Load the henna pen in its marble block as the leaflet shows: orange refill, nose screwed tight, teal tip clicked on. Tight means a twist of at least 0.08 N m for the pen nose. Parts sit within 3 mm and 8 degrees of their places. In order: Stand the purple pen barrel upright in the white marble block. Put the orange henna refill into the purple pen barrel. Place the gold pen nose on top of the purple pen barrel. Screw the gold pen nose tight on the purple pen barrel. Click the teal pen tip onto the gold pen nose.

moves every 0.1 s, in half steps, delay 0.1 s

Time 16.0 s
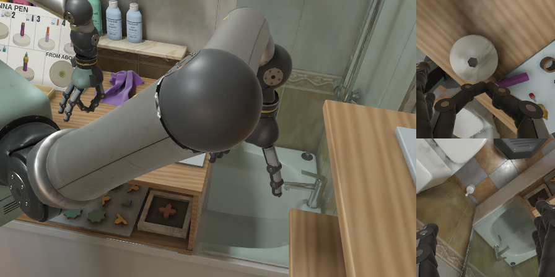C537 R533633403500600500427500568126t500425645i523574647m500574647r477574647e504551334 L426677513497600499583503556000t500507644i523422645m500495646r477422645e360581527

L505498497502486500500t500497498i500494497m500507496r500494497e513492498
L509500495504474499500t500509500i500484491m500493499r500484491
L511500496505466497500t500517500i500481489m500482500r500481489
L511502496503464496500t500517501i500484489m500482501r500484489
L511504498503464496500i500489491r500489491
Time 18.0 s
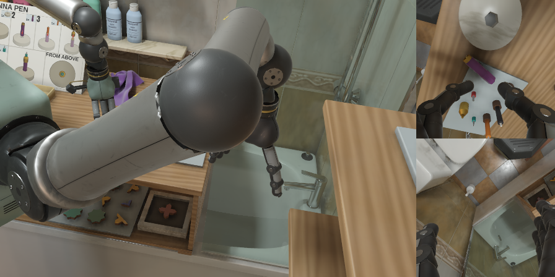C537 R533633403500600500427500568126t500425645i523574647m500574647r477574647e504551334 L440681510508599510474492596032t500526645i523397629m500476646r477397629e371583528

L511504496499464494500
L513502498501464492500
L511502496499466492500
L511502494499466492500
L511502494499464492500e514500498
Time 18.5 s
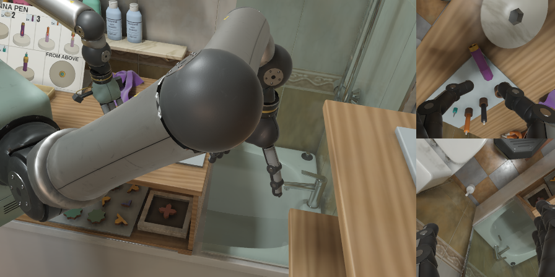C537 R533633403500600500427500568126t500425645i523574647m500574647r477574647e504551334 L444682509510599513443495582032t500526645i523397629m500476646r477397629e374585528

L511504496499466492500
L511508498499470492500
L509510497499476494500
L504506499501488496500
hold
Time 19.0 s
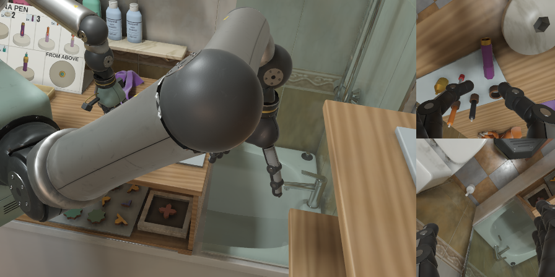C537 R533633403500600500427500568126t500425645i523574647m500574647r477574647e504551334 L447684508513598515423500563032t500526645i523397629m500476646r477397629e377587528

hold
hold
L492516497
L489534494500502500500
L490548496
L494556499
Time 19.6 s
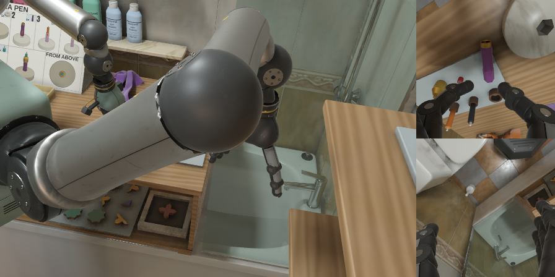C537 R533633403500600500427500568126t500425645i523574647m500574647r477574647e504551334 L446688508513598516423500564032t500526645i523397629m500476646r477397629e378589529

L496558501e513534504
L498554502e511532504
L500546500e512526502
L498538500
L498526498
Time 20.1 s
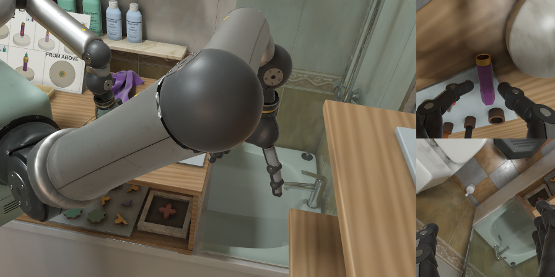C537 R533633403500600500427500568126t500425645i523574647m500574647r477574647e504551334 L446703508513598516423500564032t500526645i523397629m500476646r477397629e381598530

L496520497
L496510497
hold
L498498500
hold
Lt500497500m500501500
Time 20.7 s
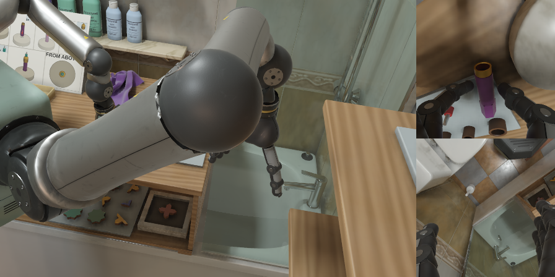C537 R533633403500600500427500568126t500425645i523574647m500574647r477574647e504551334 L446707508513598516423500564032t500526645i523397629m500476646r477397629e382601530

L500500498t500494499m500505500
L502500498t500494500
Lt500494500m500505500
Lt500495500m500505500
Lt500497500m500505500
Lt500497499i500501501m500504499
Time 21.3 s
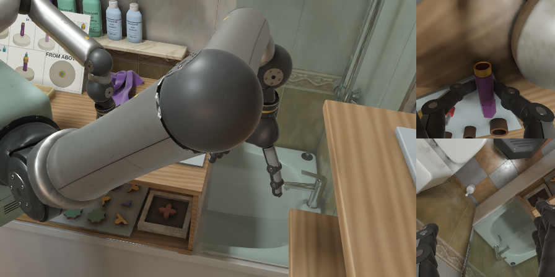C537 R533633403500600500427500568126t500425645i523574647m500574647r477574647e504551334 L447708508513598516423500564021t500520645i523397629m500481647r477397629e383601530

Lt500493497i500505504m500510496r500505504
L498500500t500489496i500506505m500516493r500506505
L500500500i500506505r500506505
Lt500489496i500506505m500516494r500506505
L498498500i500506505r500506505
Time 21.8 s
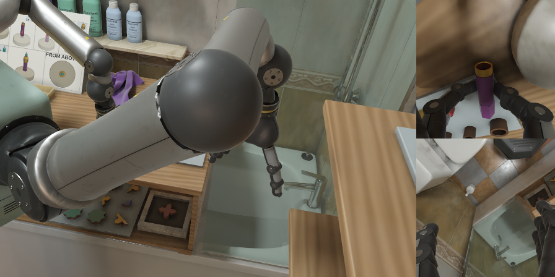C537 R533633403500600500427500568126t500425645i523574647m500574647r477574647e504551334 L447708508513598516423500564018t500518645i523403634m500483646r477403633e383601530

L498494500i500507505r500507505
L498484500i500507504r500507504
L496476499
L496472499i500505503r500506503
L498472500i500507504r500507504
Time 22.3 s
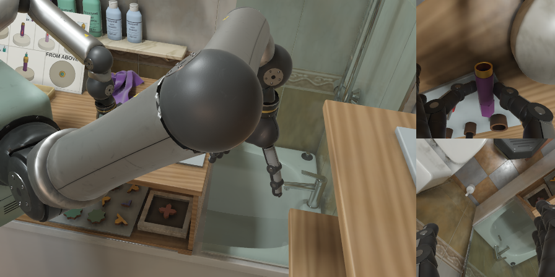C537 R533633403500600500427500568126t500425645i523574647m500574647r477574647e504551334 L447705508513598516423500564017t500518645i523413640m500483646r477412640e382599530

L498472500
L496472499i500504502m500516494r500506503
L496474499
L496478499i500502501r500503501
L496486499
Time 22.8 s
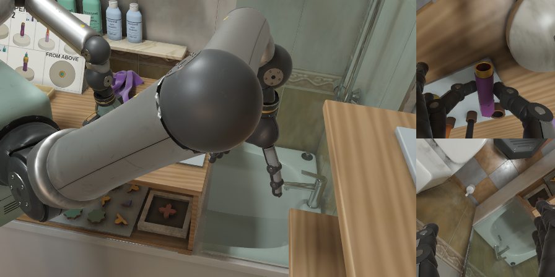C537 R533633403500600500427500568126t500425645i523574647m500574647r477574647e504551334 L447698508513598516423500564017t500518645i523419644m500483646r477420644e380595530

L498494500
hold
hold
L498478500e496482497
L498456500e490470496
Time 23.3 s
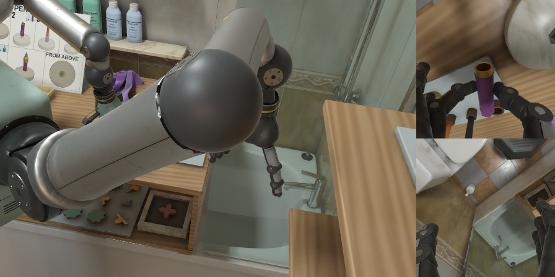C537 R533633403500600500427500568126t500425645i523574647m500574647r477574647e504551334 L446696508513598516423500564017t500518645i523420645m500483646r477422645e379594530

L498438500e487462494
L498426500
L498420500e484450487
L498420500498498500500e483438481
L496426499493494495500e468450484
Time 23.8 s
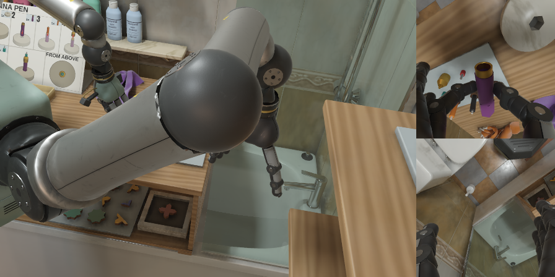C537 R533633403500600500427500568126t500425645i523574647m500574647r477574647e504551334 L447678508514598516423500564017t500518645i523420645m500483646r477422645e375583527

L496432497487490492500e454472494
L494450501480484488500e442500504
L493470505474480485500
L491484505470478485500
L491494503470478487500
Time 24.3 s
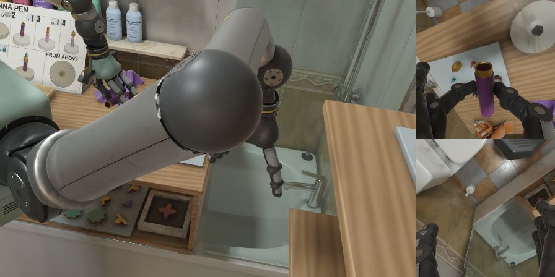C537 R533633403500600500427500568126t500425645i523574647m500574647r477574647e504551334 L446664508522597502416518552017t500518645i523420645m500483646r477422645e362578526

L491500503470478487500
L491504505469480489500
L491506505469480491500
L493504503469480491500
L493504503467480490500
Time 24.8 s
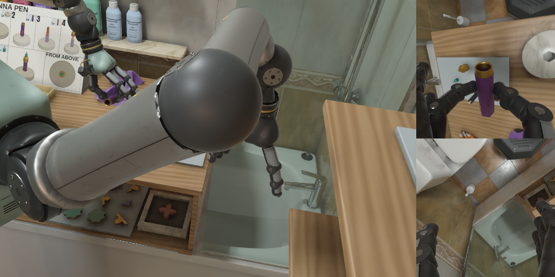C537 R533633403500600500427500568126t500425645i523574647m500574647r477574647e504551334 L444665509534592480411539526017t500518645i523420645m500483646r477422645e347589528

L491504503467480492500
L491504503467482492500
L491504503466482494500
L491504503466482496500
L491504503466482496500
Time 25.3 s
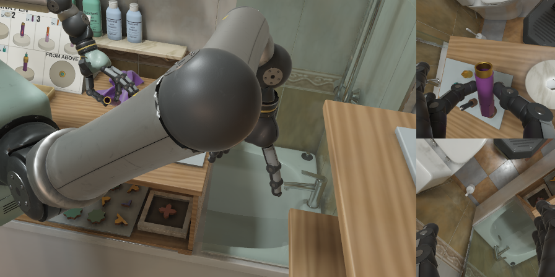C537 R533633403500600500427500568126t500425645i523574647m500574647r477574647e504551334 L443666510545579460412548495017t500518645i523420645m500483646r477422645e336598528

L491504503466484496500
L491506503464486496500
L494504501464486498500
L494504501464486500500
L494504501464488500500
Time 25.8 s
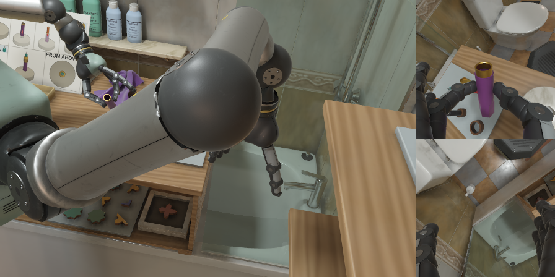C537 R533633403500600500427500568126t500425645i523574647m500574647r477574647e504551334 L441667510554562443416543467017t500518645i523420645m500483646r477422645e330606526

L494504501464490500500
L491504503463490502500
L491506503463490502500
L494506501465488504500
L492504501469486505500
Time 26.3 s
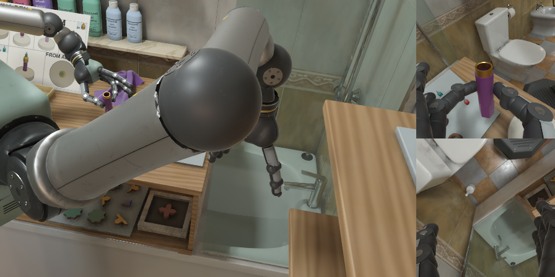C537 R533633403500600500427500568126t500425645i523574647m500574647r477574647e504551334 L440668511560541431420527447017t500518645i523420645m500483646r477422645e327612525

L492504499474484508500
L492502499482482509500
L492502499492478511500
L492502499500478510500
L492500497504478511500
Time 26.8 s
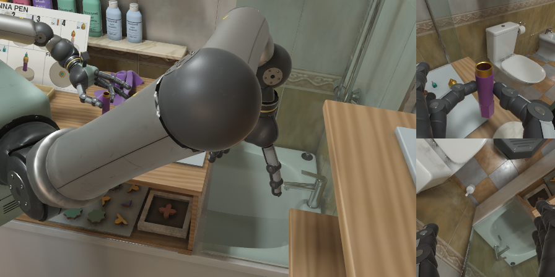C537 R533633404500600500427500568126t500425645i523574647m500574647r477574647e504551334 L438669511568535436429510430017t500518645i523420645m500483646r477422645e322616522

L492500497507478509500
L492500497507476509500
L492500499507476507500
L492500497507476507500
L494502497505476505500
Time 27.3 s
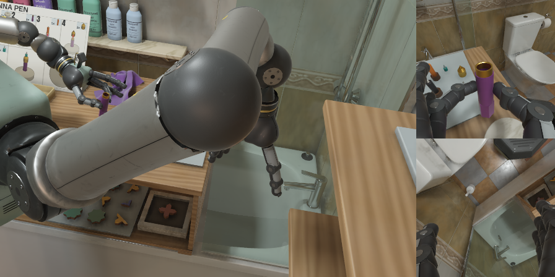C537 R533633403500600500427500568126t500425645i523574647m500574647r477574647e504551334 L437670512577544454445509417017t500518645i523420645m500483646r477422645e312614516

L494502497505476505500
L492502497504476503500
L493502495504474501500
L493502495504474501500
L494500497504476499500
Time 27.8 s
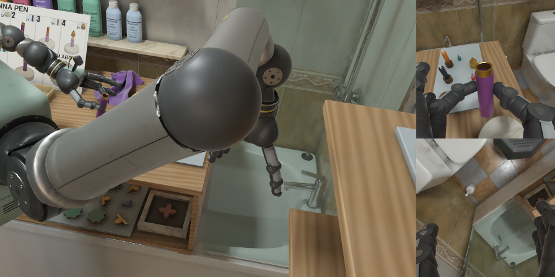C537 R533633404500600500427500568126t500425645i523574647m500574647r477574647e504551334 L436671512584548475466511407017t500518645i523420645m500483646r477422645e304614510

L494502497502476498500
L494504497503474496500
L494504497503474494500
L492502497503476494500
L494502497501476492500
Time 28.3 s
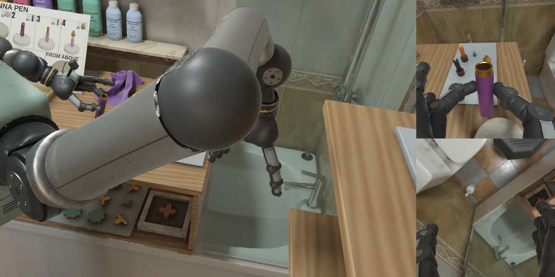C537 R533633403500600500427500568126t500425645i523574647m500574647r477574647e504551334 L435672512589546496488514402017t500518645i523420645m500483646r477422645e299613505

L494504497501476492500
L494502499502476490500
L494502499502476488500
L492506497502478488500
L491510494500478486500
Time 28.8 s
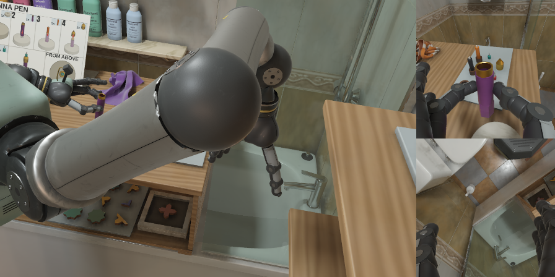C537 R533633403500600500427500568126t500425645i523574647m500574647r477574647e504551334 L433673512591538517512515402017t500518645i523421645m500483646r477422645e298613504

L487514494501478484500
L477522490501480484500
L471526489500482486500
L479518492501488492500
hold
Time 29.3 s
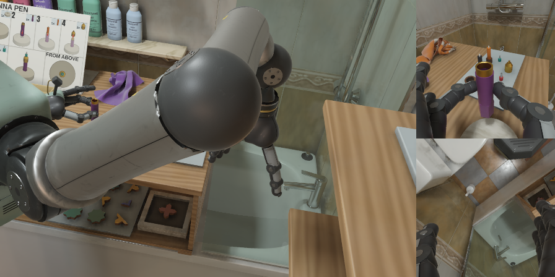C537 R533633403500600500427500568126t500425645i523574647m500574647r477574647e504551334 L428678511591527533531513406017t500518645i523421645m500483646r477422645e302619508

L500498500
hold
L498500498
L490510496500498498500
L483518495
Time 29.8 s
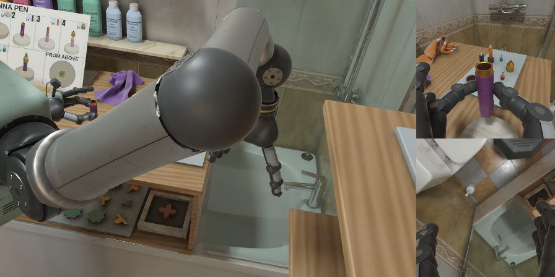C537 R533633403500600500427500568126t500425645i523574647m500574647r477574647e504551334 L428679511590526534532513406017t500518645i523421645m500483646r477422645e303620509

L487512496
hold
hold
hold
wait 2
L501498496
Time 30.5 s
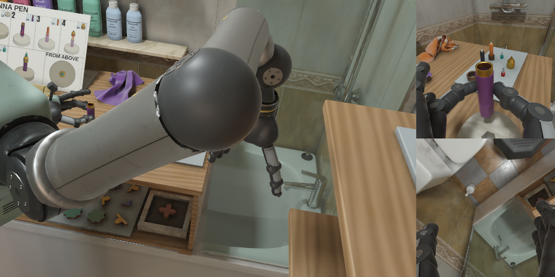C537 R533633403500600500427500568126t500425645i523574647m500574647r477574647e504551334 L426681510590525535533513406017t500518645i523421645m500483646r477422645e304621509

hold
hold
Lt500490497m500517493
hold
L496500497
L489506496500504498500
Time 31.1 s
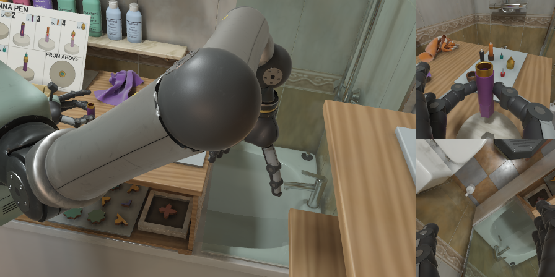C537 R533633403500600500427500568126t500425645i523574647m500574647r477574647e504551334 L426681510590525535533513406017t500518645i523421645m500483646r477422645e304621509

L477514494499506496500
L469520493499508496500
L467520490499510496500
L471518491501510496500
L481512493501508496500
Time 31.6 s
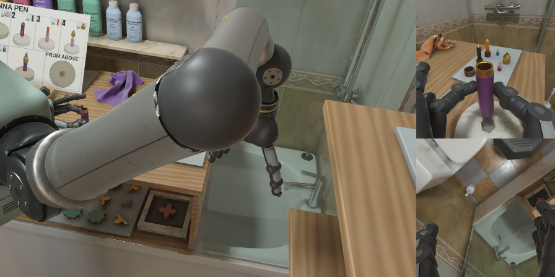C537 R533633403500600500427500568126t500425645i523574647m500574647r477574647e504551334 L420685509593523529527511404017t500518645i523421645m500483646r477422645e301619507

L490506496
hold
hold
L501502496498502500500
L501504496498504500500
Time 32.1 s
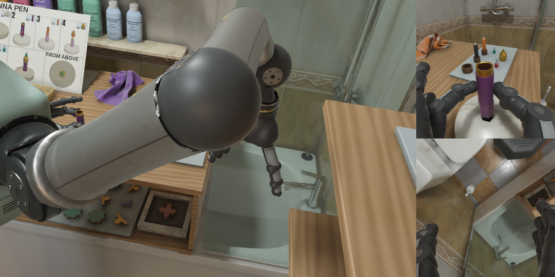C537 R533633404500600500427500568126t500425645i523574647m500574647r477574647e504551334 L418687508594521526524511404017t500518645i523421645m500483646r477422645e300618506

L501506496
L498508498
L498510498
L500508498
L500504498
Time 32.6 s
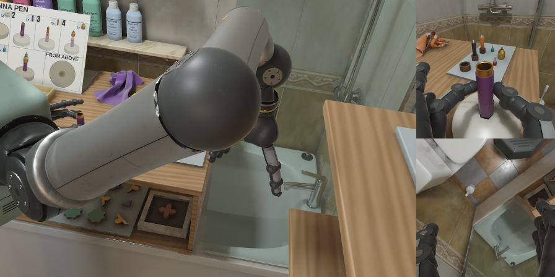C537 R533633403500600500427500568126t500425645i523574647m500574647r477574647e504551334 L418689507595522524522510403017t500518645i523421645m500483646r477422645e301619507

hold
hold
hold
L498510498
L498522498
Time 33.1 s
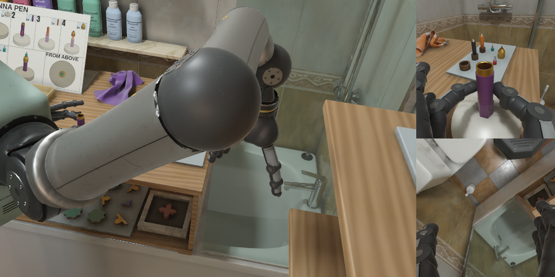C537 R533633403500600500427500568126t500425645i523574647m500574647r477574647e504551334 L418690507595521524522510403017t500518645i523421645m500483646r477422645e302620507

L498526498
L498522498
L500512498
hold
hold
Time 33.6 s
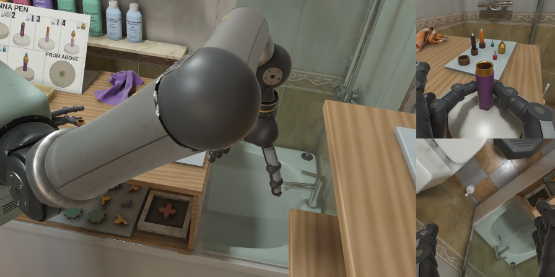C537 R533633404500600500427500568126t500425645i523574647m500574647r477574647e504551334 L418696507595521524522510403017t500518645i523421645m500483646r477422645e305624510

hold
hold
hold
Le491504490
hold
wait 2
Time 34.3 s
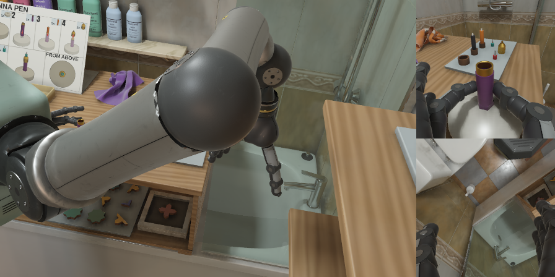C537 R532633403500600500427500568126t500425645i523574647m500574647r477574647e504551334 L418696507595521524522510403017t500518645i523421645m500483646r477422645e304624509

Le495502495
hold
Le491502492
hold
hold
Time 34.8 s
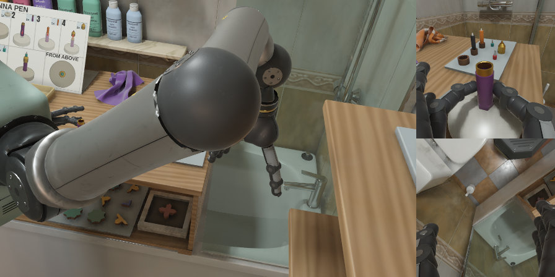C537 R532633403500600500427500568126t500425645i523574647m500574647r477574647e504551334 L418696507595521524522510403017t500518645i523421645m500483646r477422645e303625507

Le497504495
hold
hold
Le493504493
hold
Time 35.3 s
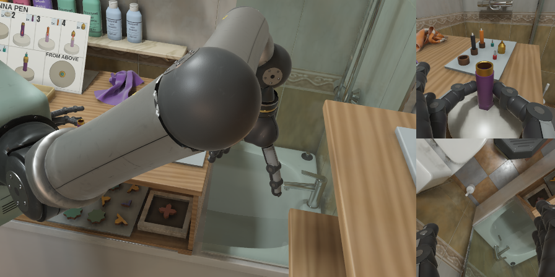C537 R532633403500600500427500568126t500425645i523574647m500574647r477574647e504551334 L418696507595521524522510403017t500518645i523421645m500483646r477422645e302625506

hold
Le493504493
hold
Le493504493
hold
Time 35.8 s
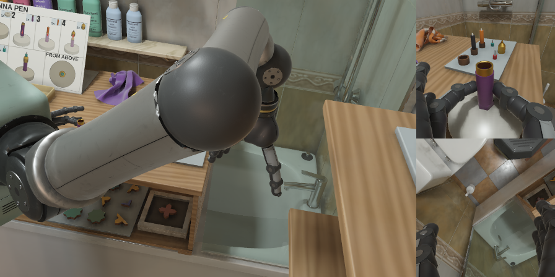C537 R533633403500600500427500568126t500425645i523574647m500574647r477574647e504551334 L418696507595522524522510403017t500518645i523421645m500483646r477422645e300625505

Le491504490
hold
Le490506488
Le488508486
Le488506486
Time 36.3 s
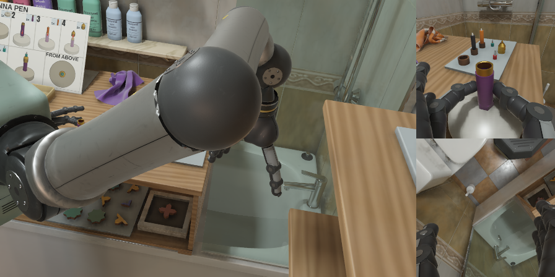C537 R533633403500600500427500568126t500425645i523574647m500574647r477574647e504551334 L418696507595521524522510403017t500518645i523421645m500483646r477422645e298626502

Lt500492497m500514495e488506486
Lt500497499m500506498
Lt500501500m500499500
hold
L498498498t500501500
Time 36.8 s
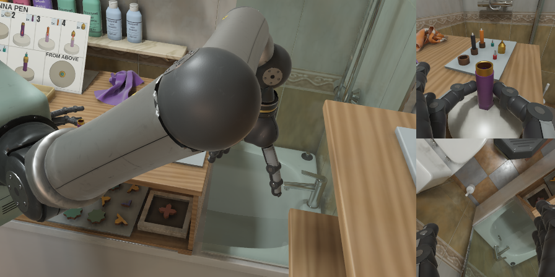C537 R532633403500600500427500568126t500425645i523574647m500574647r477574647e504551334 L418696507595522524522510403019t500518645i523421645m500482646r477422645e297627500

L498482498t500501500m500500499
L500462498t500503500m500498500
L501444496t500507500i500495497m500494500r500494497
L499434496t500508500i500487492m500493500r500485492
L505438497507502505500t500506500i500486492m500495500r500483490
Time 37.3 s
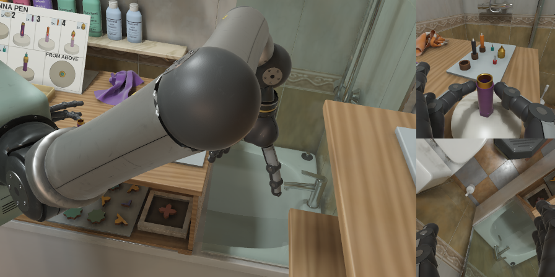C537 R532633403500600500427500568126t500425645i523574647m500574647r477574647e504551334 L418689507595522524522510403025t500522645i523420644m500479646r477421644e300619506

L514448502516504513500i500487491m500498500r500484490
L521466506521506518500i500489491r500489492
L525484508525508521500i500495496r500493494e551448531
L516494511523508518500r500496497e584446545
L511498504514506513500i500497498e630450559
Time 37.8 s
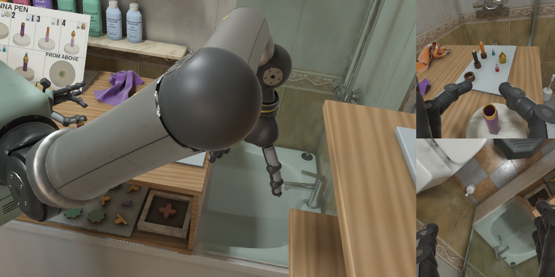C537 R533633403500600500427500568126t500425645i523574647m500574647r477574647e504551334 L422678509592530523515527405035t500527645i523404635m500474646r477400631e315600517

L510500500511504508500i500496496e666466561
L513500498509504508500i500496496r500499499e691484547
L514498498509504508500e654490524
L513498498509504508500e598492507
L514498502516506511500e576480497
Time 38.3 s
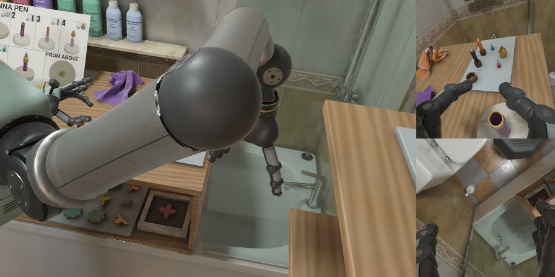C537 R533633404500600500427500568126t500425645i523574647m500574647r477574647e504551334 L426678510590537522507538408035t500527645i523398630m500474646r477398629e356590530

L519498507523510518500
L527498511527514523500e541434477
L529494509527516523500e500424474
L527494507524516524500e483424469
L526494504524516524500e481428468
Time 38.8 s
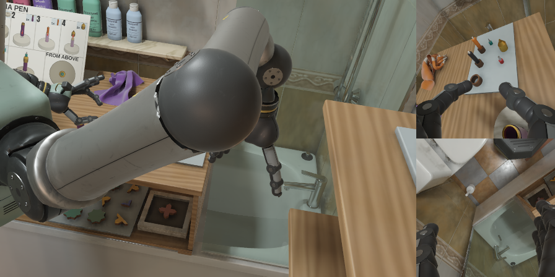C537 R533633403500600500427500568126t500425645i523574647m500574647r477574647e504551334 L432678511586547521490555417035t500527645i523397629m500474646r477397629e368578526

L526494504524518524500e483438467
L525496506522518524500e487446469
L527496509522520524500e489454470
L527496509522522524500e492462474
L523498506520522524500e497470479
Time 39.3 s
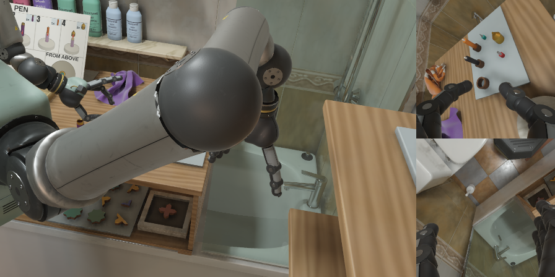C537 R533633403500600500427500568126t500425645i523574647m500574647r477574647e504551334 L440678513577561519464567435035t500527645i523397629m500474646r477397629e362563519

L523498508520522524500e503478484
L525498508521522522500e506486489
L529496507519524521500e510492491
L529496507518526523500e513496496
L525496508518524523500e514500500
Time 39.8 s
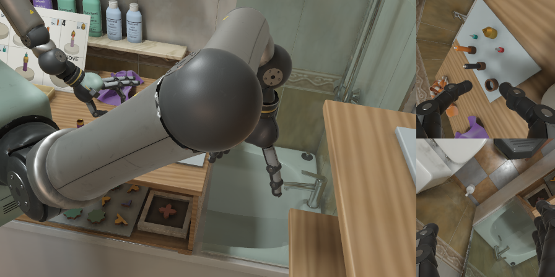C537 R533633403500600500427500568126t500425645i523574647m500574647r477574647e504551334 L447677516567572516438567459035t500527645i523397629m500474646r477397629e362558515

L525498508517526521500e516504503
L527498507517528521500e519510505
L527496507517528521500e521512508
L527496507515526521500e522516512
L527498507513528520500e524522514
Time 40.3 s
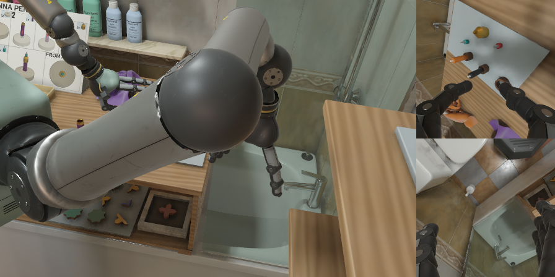C537 R533633403500600500427500568126t500425645i523574647m500574647r477574647e504551334 L455677518555582514418556488035t500527645i523397629m500474646r477397629e366560516

L527500507513528520500e526528517
L529498509511528520500e528532517
L529498509511530520500e529536519
L527498507511532518500e529540521
L528498505509530518500e531548522
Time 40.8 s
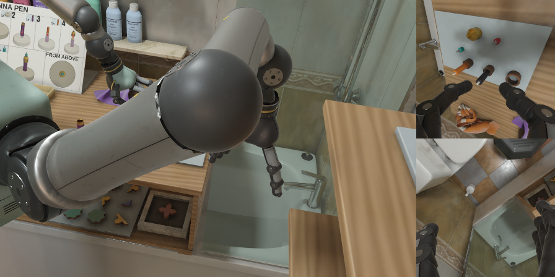C537 R533633403500600500427500568126t500425645i523574647m500574647r477574647e504551334 L463677521541591510410539517035t500527645i523397629m500474646r477397629e372567520

L527500507509532520500e534560524
L527500509507532519500e536572525
L519498507506528515500e529564519
Le517536509
L500498500
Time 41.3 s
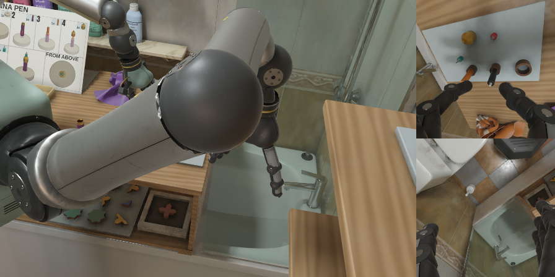C537 R533634403500600500427500568126t500425645i523574647m500574647r477574647e504551334 L470677523528596506414522545035t500527645i523397629m500474646r477397629e380582526

hold
L496498499500500500500
hold
L498498500
L489490496e494488497
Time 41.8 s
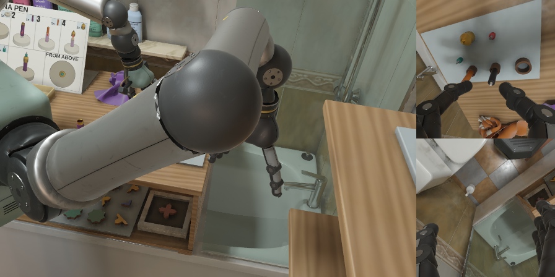C537 R533633403500600500427500568126t500425645i523574647m500574647r477574647e504551334 L470677523527596507414521547035t500527645i523397629m500474646r477397629e380584526

L475476494e481468493
L457458491
L443448488
L437444489
L437442491
